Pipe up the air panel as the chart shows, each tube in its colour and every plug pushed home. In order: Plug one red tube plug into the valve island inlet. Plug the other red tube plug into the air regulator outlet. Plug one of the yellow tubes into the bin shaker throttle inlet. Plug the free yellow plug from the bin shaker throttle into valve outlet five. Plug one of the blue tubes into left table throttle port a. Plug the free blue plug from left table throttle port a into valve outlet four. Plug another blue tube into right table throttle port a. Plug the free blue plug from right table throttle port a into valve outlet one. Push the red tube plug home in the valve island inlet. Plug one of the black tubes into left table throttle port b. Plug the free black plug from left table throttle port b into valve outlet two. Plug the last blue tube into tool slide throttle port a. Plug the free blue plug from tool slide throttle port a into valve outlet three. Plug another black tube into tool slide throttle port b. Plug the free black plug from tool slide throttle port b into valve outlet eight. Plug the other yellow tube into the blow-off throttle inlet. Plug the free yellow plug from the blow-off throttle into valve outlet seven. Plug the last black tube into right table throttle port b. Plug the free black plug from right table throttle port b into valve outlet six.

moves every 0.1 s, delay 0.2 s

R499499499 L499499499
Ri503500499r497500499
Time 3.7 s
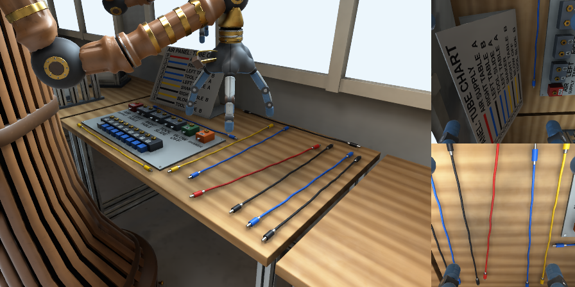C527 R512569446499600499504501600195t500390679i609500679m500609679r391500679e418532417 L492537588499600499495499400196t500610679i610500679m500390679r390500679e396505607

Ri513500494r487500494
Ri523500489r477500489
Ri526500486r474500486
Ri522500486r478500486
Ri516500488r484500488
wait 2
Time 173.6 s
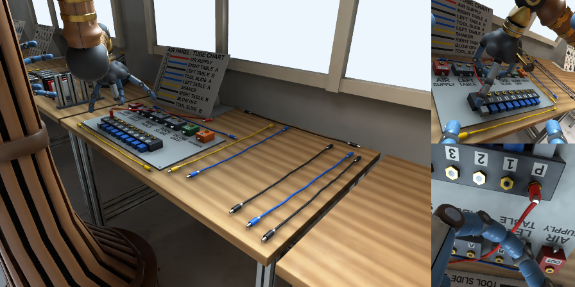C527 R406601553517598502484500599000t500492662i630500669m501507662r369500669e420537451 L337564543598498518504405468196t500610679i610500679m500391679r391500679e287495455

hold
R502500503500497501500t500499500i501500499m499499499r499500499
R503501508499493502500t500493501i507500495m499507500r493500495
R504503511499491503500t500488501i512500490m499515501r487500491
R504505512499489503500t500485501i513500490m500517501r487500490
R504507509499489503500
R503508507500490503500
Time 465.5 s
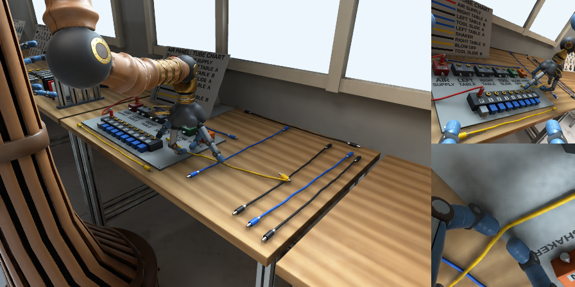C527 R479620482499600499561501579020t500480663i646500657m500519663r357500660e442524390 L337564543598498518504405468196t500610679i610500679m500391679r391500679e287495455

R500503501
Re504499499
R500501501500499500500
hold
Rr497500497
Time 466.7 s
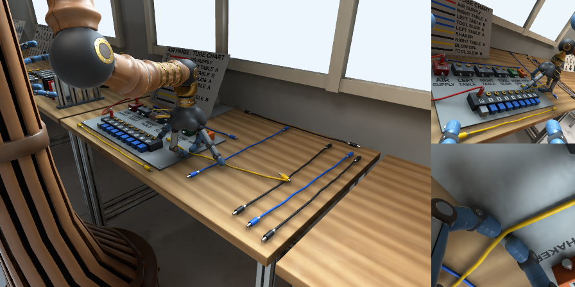C527 R479622483499600500561501579013t500484663i646500657m500516663r357500660e443524390 L337564543598498518504405468196t500610679i610500679m500391679r391500679e287495455

Rt500505500m500495500
Rt500505500m500495500
Rt500505500m500495500
Rt500505499m500494500
Rt500501499m500498499
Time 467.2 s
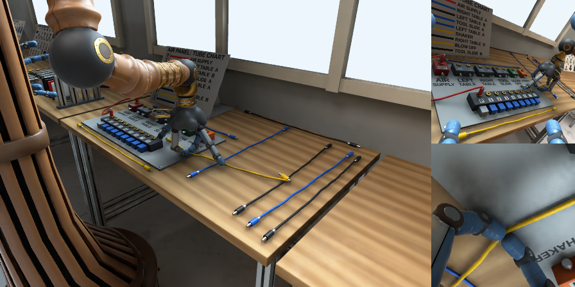C527 R479622483499600500561501579000t500490664i646500657m500510664r357500660e443524390 L337564543598498518504405468196t500610679i610500679m500391679r391500679e287495455

Rt500504497i498500502m500494496r498500498
Rt500506495i493500506m500492494r502500502
Ri492500506r505500504
R500499500i492500506r507500505
R500498500i492500506r506500505
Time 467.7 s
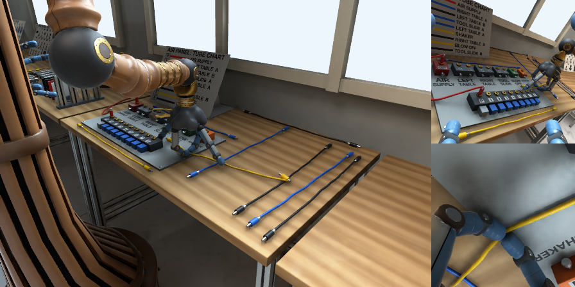C527 R479622483499600500561501579000t500491664i642500661m500510664r359500662e443524390 L337564543598498518504405468196t500610679i610500679m500391679r391500679e287495455

R501496500i492500505r507500505
R501493500i492500505r508500505
R500491500i492500505r505500503
R499491500i494500504r504500502
R500490501i494500504r505500503
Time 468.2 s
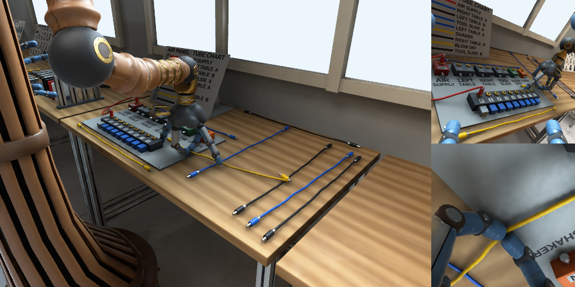C527 R479620482499600500561501579000t500491664i630500669m500510664r370500670e443524390 L337564543598498518504405468196t500610679i610500679m500391679r391500679e287495455

R501489500i494500503
R501488499r505500503
R502486498
R503485498i499500501
R503484498
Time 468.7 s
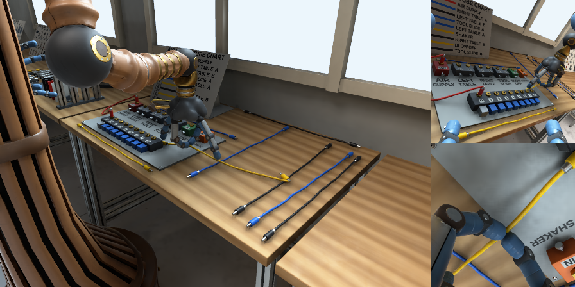C527 R479614482499600500561501579000t500491664i621500674m500510664r376500673e443523388 L337564543598498518504405468196t500610679i610500679m500391679r391500679e287495455

R503484497r501500500e503496494
R503483497
R503486498r501500500
R503490499r501500500
R502495500
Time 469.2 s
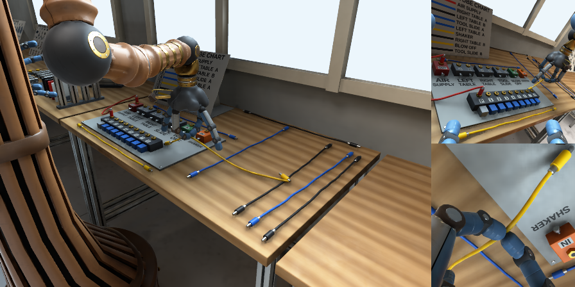C527 R481605480499600500561501579000t500491664i621500675m500510664r378500674e443522386 L337564543598498518504405468196t500610679i610500679m500391679r391500679e287495455

hold
hold
hold
R499499501
R498497502
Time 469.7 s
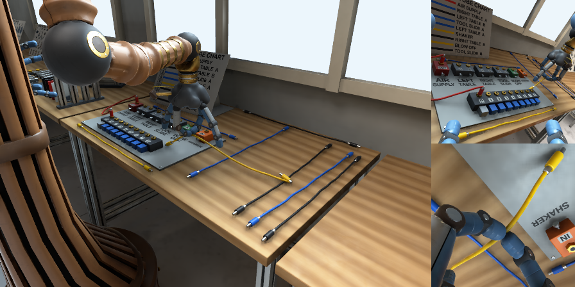C527 R482603480499600500561501579000t500491664i621500675m500510664r379500674e443522385 L337564543598498518504405468196t500610679i610500679m500391679r391500679e287495455

R498494502
R497490504
R497488505
R496488506
R495488506
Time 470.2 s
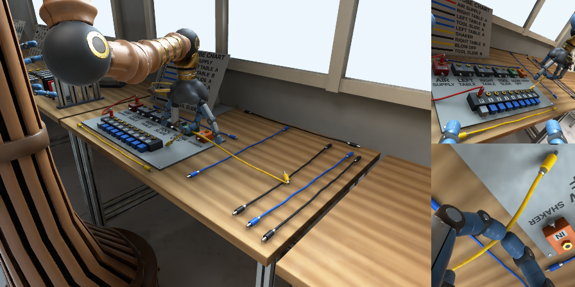C527 R480600481499600500561501579000t500491664i621500675m500510664r379500674e443522386 L337564543598498518504405468196t500610679i610500679m500391679r391500679e287495455

R495487506
R496487505e503500502
R496487506
R496487506
R495487506
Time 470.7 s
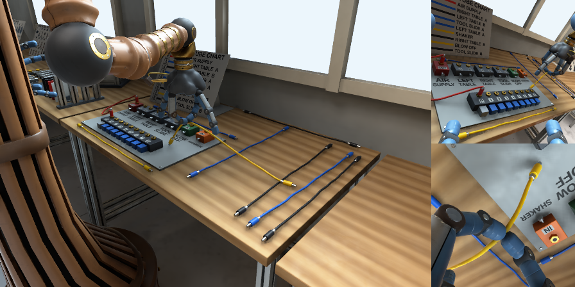C527 R478593484499600500561501579000t500491664i621500675m500510664r379500674e443522387 L337564543598498518504405468196t500610679i610500679m500391679r391500679e287495455

R495487506
R495486506
R495487505
R496490505
R498493504
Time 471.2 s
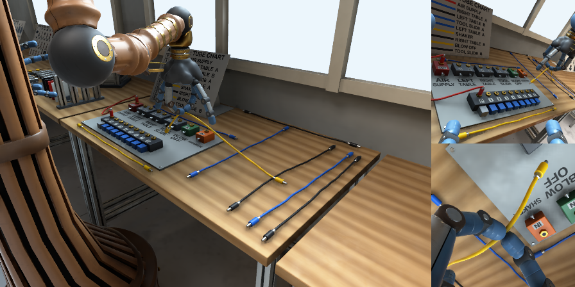C527 R476585487499600500561501579000t500491664i621500675m500510664r379500674e443524389 L337564543598498518504405468196t500610679i610500679m500391679r391500679e287495455

R499496502
hold
hold
hold
hold
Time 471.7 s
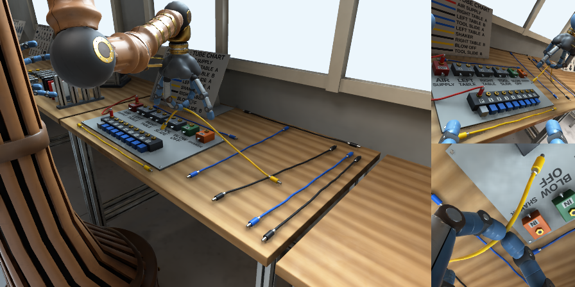C527 R475583488499600500561501579000t500491664i621500675m500510664r379500674e443524391 L337564543598498518504405468196t500610679i610500679m500391679r391500679e287495455

hold
R500500501
hold
hold
hold
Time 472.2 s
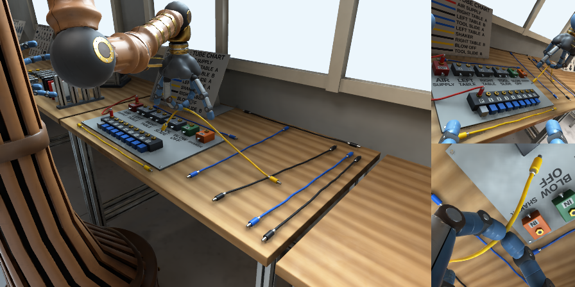C527 R475583488499600500561501579000t500491664i621500675m500510664r379500674e443524391 L337564543598498518504405468196t500610679i610500679m500391679r391500679e287495455

hold
hold
hold
hold
hold
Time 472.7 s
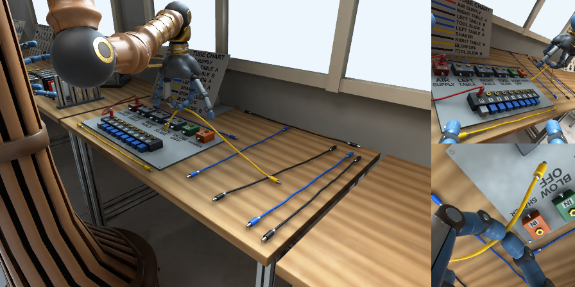C527 R475583488499600500561501579000t500491664i621500675m500510664r379500674e443524391 L337564543598498518504405468196t500610679i610500679m500391679r391500679e287495455

hold
hold
hold
hold
hold
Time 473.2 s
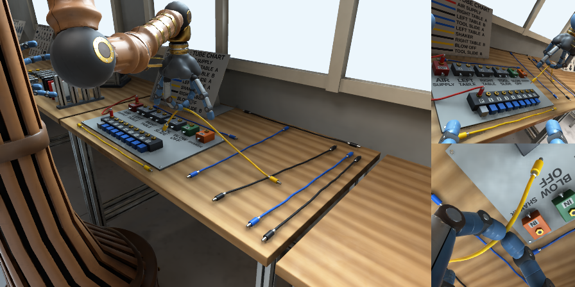C527 R475583488499600500561501579000t500491664i621500675m500510664r379500674e443524391 L337564543598498518504405468196t500610679i610500679m500391679r391500679e287495455

hold
hold
hold
hold
hold
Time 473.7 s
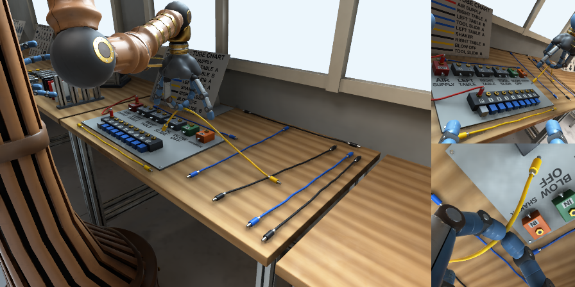C527 R475583488499600500561501579000t500491664i621500675m500510664r379500674e443524391 L337564543598498518504405468196t500610679i610500679m500391679r391500679e287495455

hold
hold
hold
hold
hold
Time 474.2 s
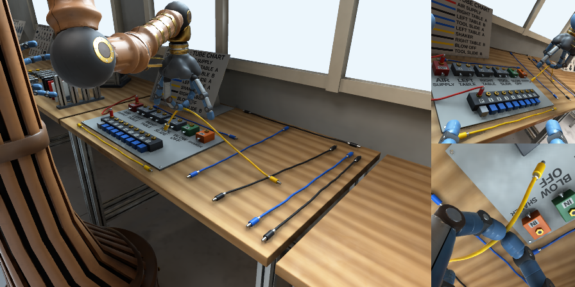C527 R475583488499600500561501579000t500491664i621500675m500510664r379500674e443524391 L337564543598498518504405468196t500610679i610500679m500391679r391500679e287495455

hold
hold
hold
hold
hold
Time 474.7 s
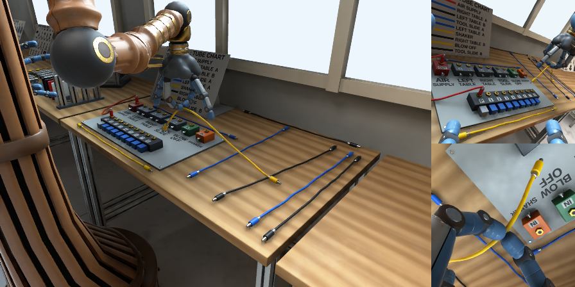C527 R475583488499600500561501579000t500491664i621500675m500510664r379500674e443524391 L337564543598498518504405468196t500610679i610500679m500391679r391500679e287495455

hold
hold
hold
hold
hold
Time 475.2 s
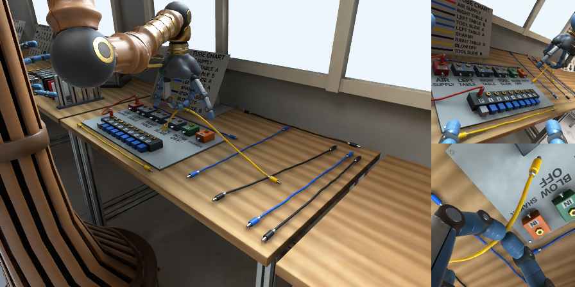C527 R475583488499600500561501579000t500491664i621500675m500510664r379500674e443524391 L337564543598498518504405468196t500610679i610500679m500391679r391500679e287495455

hold
hold
hold
hold
hold
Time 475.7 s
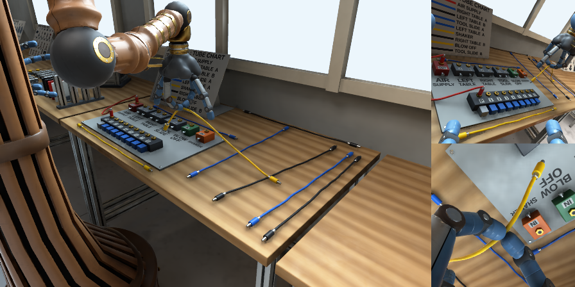C527 R475583488499600500561501579000t500491664i621500675m500510664r379500674e443524391 L337564543598498518504405468196t500610679i610500679m500391679r391500679e287495455

hold
hold
hold
hold
hold
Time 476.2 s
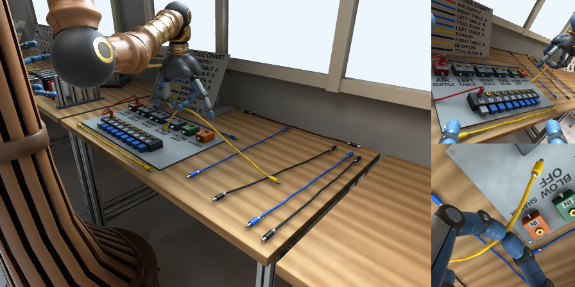C527 R475583488499600500561501579000t500491664i621500675m500510665r379500674e443524391 L337564543598498518504405468196t500610679i610500679m500391679r391500679e287495455

hold
hold
hold
hold
hold
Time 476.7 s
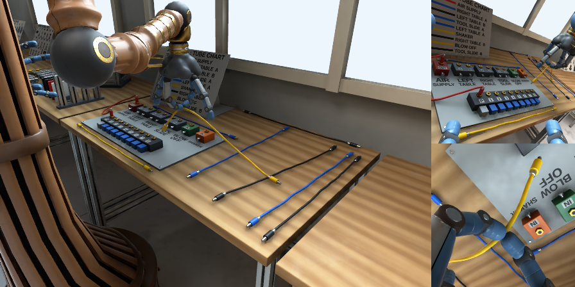C527 R475583488499600500561501579000t500491664i621500675m500510665r379500674e443524391 L337564543598498518504405468196t500610679i610500679m500391679r391500679e287495455

hold
hold
Ri501500499r499500499
hold
Rr498500499
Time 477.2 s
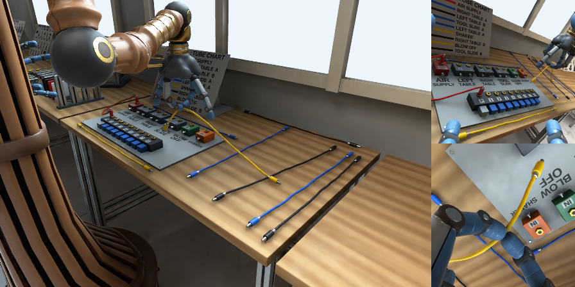C527 R475583488499600500561501579000t500491664i621500675m500510665r379500674e443524391 L337564543598498518504405468196t500610679i610500679m500391679r391500679e287495455

Ri501500499r497500498
Ri501500499r497500498
Ri502500499
Ri502500498r497500498
Ri503500498r496500498
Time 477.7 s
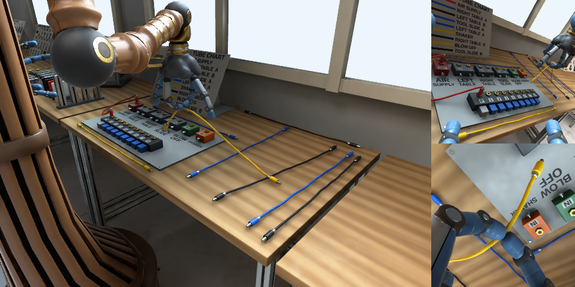C527 R475583488499600500561501579000t500491664i622500673m500510665r376500672e443524391 L337564543598498518504405468196t500610679i610500679m500391679r391500679e287495455

Rr496500498
Ri504500498r497500498
Ri504500498
Rr498500499
Rr497500498
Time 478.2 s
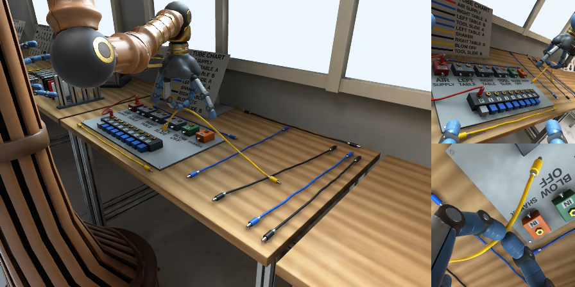C527 R475583488499600500561501579000t500491664i626500671m500510665r372500670e443524391 L337564543598498518504405468196t500610679i610500679m500391679r391500679e287495455

Ri501500499
Ri501500499
R500500500500500499500r498500498
R501500500499500498500i502500498r498500498
R502501500498500497500i503500498r497500498
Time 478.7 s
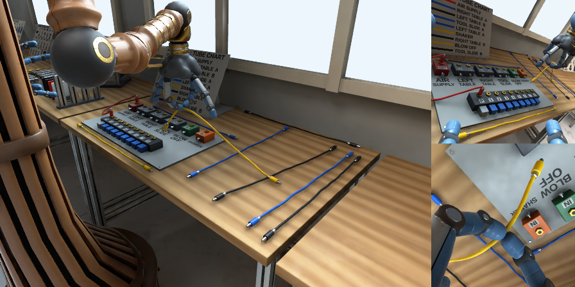C527 R475583488499600500561501579000t500491664i628500669m500510665r369500668e443524391 L337564543598498518504405468196t500610679i610500679m500391679r391500679e287495455

R503502501496500495500r496500498
R504502500494500493500i504500498r496500497e508502507
R505502500494500492500i503500498r498500498
R505502500494500492500
R505502500494500493500r497500498
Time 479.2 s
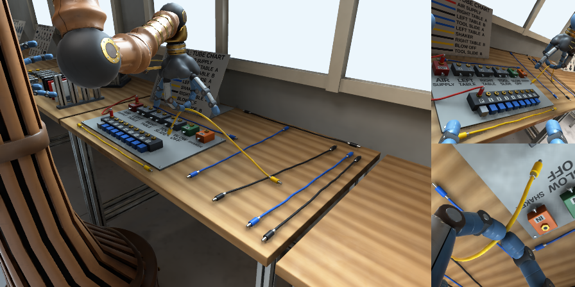C527 R477584488508599493561501579000t500491664i632500667m500510665r364500664e445525393 L337564543598498518504405468196t500610679i610500679m500391679r391500679e287495455

R505502499494500493500i502500499r497500497
R505502500495500492500i502500498
R505502500495500492500r498500498
R503501500496500494500i501500499
R502500500497500496500i503500498r499500499
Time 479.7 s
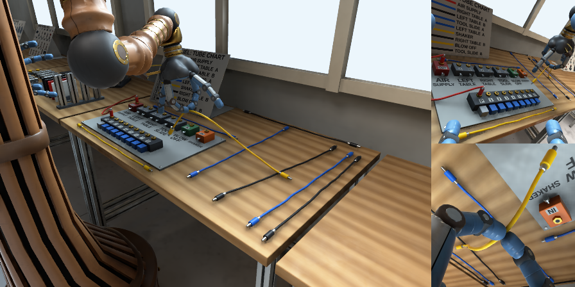C527 R480585487522596483561500579000t500491664i635500665m500510665r362500662e448526397 L337564543598498518504405468196t500610679i610500679m500391679r391500679e287495455

R501500500i503500498r499500499
hold
Rr499500499
Ri502500498
hold
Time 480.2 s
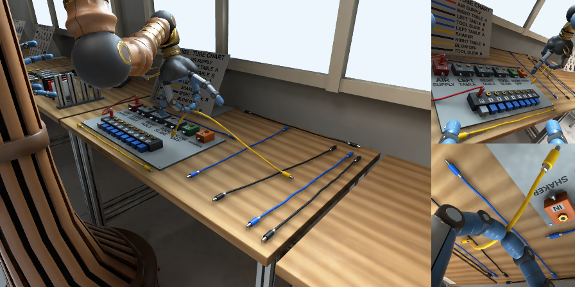C527 R481585487527594479561500579000t500491664i638500663m500510665r362500662e448527399 L337564543598498518504405468196t500610679i610500679m500391679r391500679e287495455

hold
Ri501500499r499500499
hold
hold
hold
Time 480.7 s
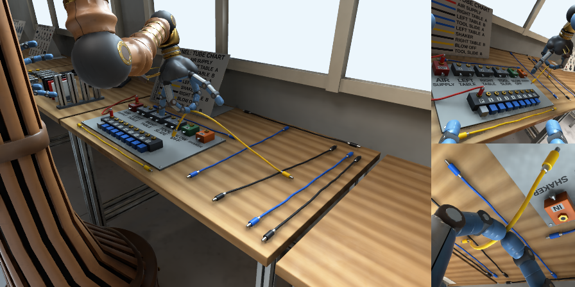C527 R481585487527594479561500579000t500491664i639500661m500510665r363500662e448527399 L337564543598498518504405468196t500610679i610500679m500391679r391500679e287495455

Rr499500499
hold
hold
hold
Rr499500499
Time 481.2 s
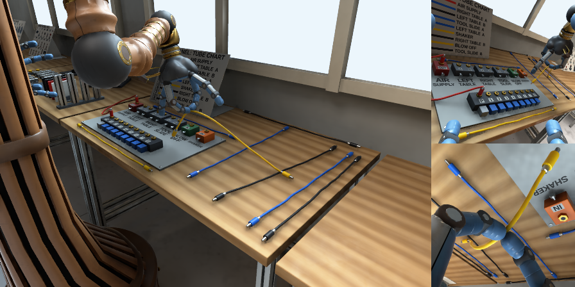C527 R481585487527594479561500579000t500491664i640500661m500510665r363500662e448527399 L337564543598498518504405468196t500610679i610500679m500391679r391500679e287495455

hold
hold
hold
Rr499500499
hold
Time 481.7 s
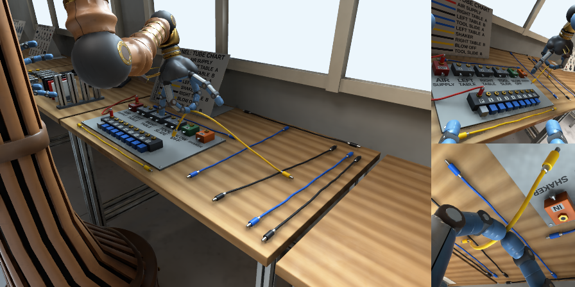C527 R481585487527594479561500579000t500491664i640500661m500510665r364500663e448527399 L337564543598498518504405468196t500610679i610500679m500391679r391500679e287495455

hold
hold
R503503498r499500499
R506507496
R508510495e504497495
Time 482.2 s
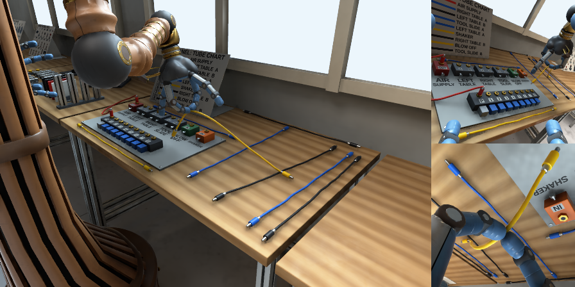C527 R481585487527594479561500579000t500491664i640500661m500510665r364500663e448527399 L337564543598498518504405468196t500610679i610500679m500391679r391500679e287495455

R509511495
R508511495r499500499
R507510496
R504509499501500501500
R502508501502500502500
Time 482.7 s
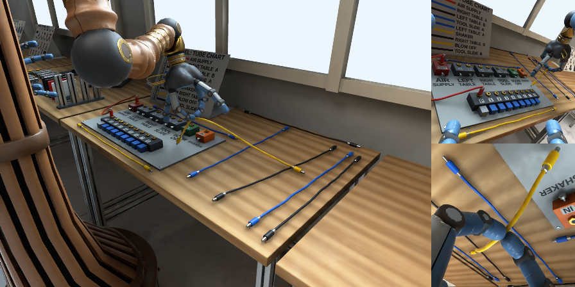C527 R485591484527594479561501579000t500491664i640500661m500510665r365500663e449526397 L337564543598498518504405468196t500610679i610500679m500391679r391500679e287495455

R501508501502500503500r499500499
R500507500503500504500
R499507501504500504500
R498507501504500505500
R498508501504500505500r499500499
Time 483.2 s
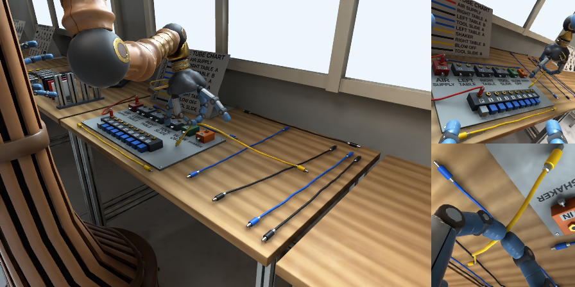C527 R486595484522596483561501579000t500491664i640500661m500510665r366500664e448525396 L337564543598498518504405468196t500610679i610500679m500391679r391500679e287495455

R499508500504500505500e501497494
R499508500504500505500
R500508501504500505500
R499508501504500505500r499500499
R499507501504500505500
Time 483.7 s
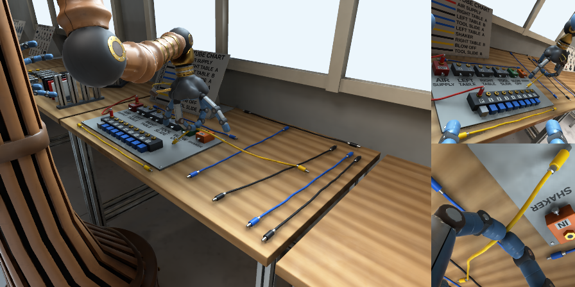C527 R485600484513599490561501579000t500491664i640500661m500510665r366500664e448524393 L337564543598498518504405468196t500610679i610500679m500391679r391500679e287495455

R499506500504500504500
R500505500502500503500
R500502501501500502500r499500499
R500500501
hold
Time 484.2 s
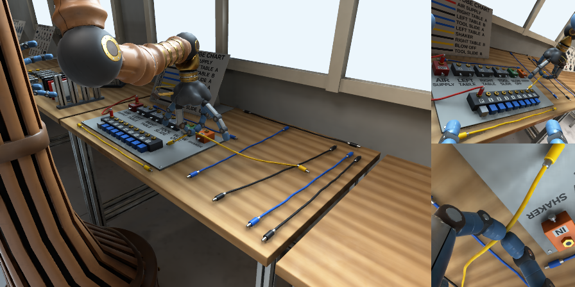C527 R485604484505600495561501579000t500491664i640500661m500510665r367500664e446524391 L337564543598498518504405468196t500610679i610500679m500391679r391500679e287495455

hold
Rr499500499
hold
R500503500
R500508501501500501500
R499513501502501502500r499500499
R499516501502501503500
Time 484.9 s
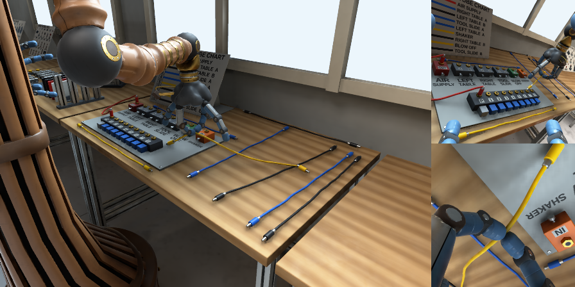C527 R485604484505600496561501579000t500491664i640500661m500510665r368500664e446524391 L337564543598498518504405468196t500610679i610500679m500391679r391500679e287495455

R498517501502501503500
R498517503502501502500e500500501
R498516503502501501500r499500499
R498515502501501501500
R498514501
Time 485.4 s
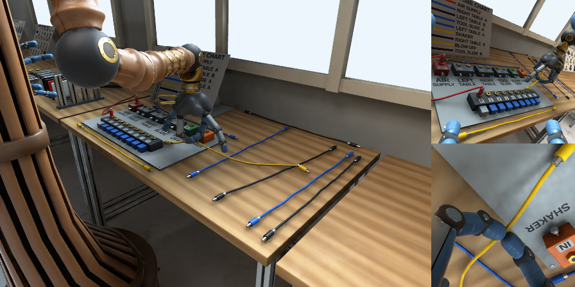C527 R484613485500600499562501578000t500491664i640500661m500510665r369500665e445525392 L337564543598498518504405468196t500610679i610500679m500391679r391500679e287495455

R498512501
R499510501500501500500r499500499
R499507501
R499504500
hold
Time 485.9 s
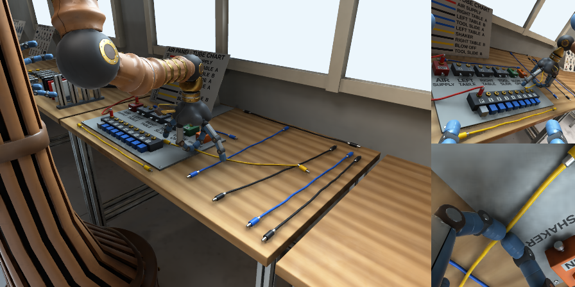C527 R483620486499600500563501577000t500491664i640500661m500510665r369500665e444526394 L337564543598498518504405468196t500610679i610500679m500391679r391500679e287495455

Rr499500499
hold
hold
hold
Rr499500500
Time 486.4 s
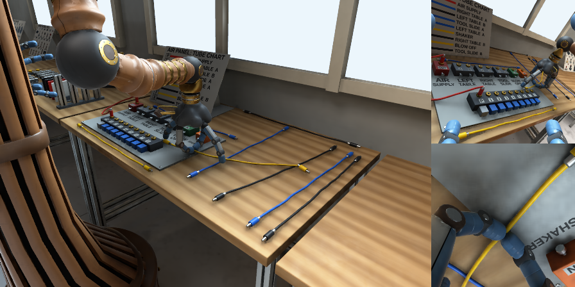C527 R483621486499600500564501577000t500491664i640500661m500510665r370500665e444526394 L337564543598498518504405468196t500610679i610500679m500391679r391500679e287495455

Rt500495498i506500497m500504498r484500492
Rt500488497m500510497
Rt500486497m500513497
Rt500491500m500509500
Rt500499501m500503501r499500500
hold
